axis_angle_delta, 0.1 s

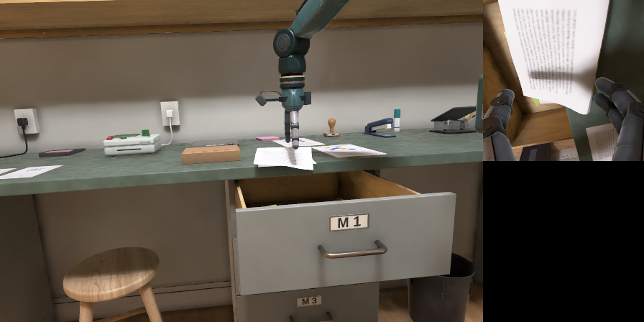R 509 342 244, 4 0 -100, 99 -16 4, 85, tips 0 -60 122, 10 39 123, -10 39 123. Camera -228 532 336, 98 -8 -18, -9 -99 -5

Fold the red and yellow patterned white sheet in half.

position: 0.0 0.0 0.0; gripper: 8.1; thumb: 0.0 0.6 0.0; index: 0.0 0.1 0.0; middle: 0.0 0.0 0.0
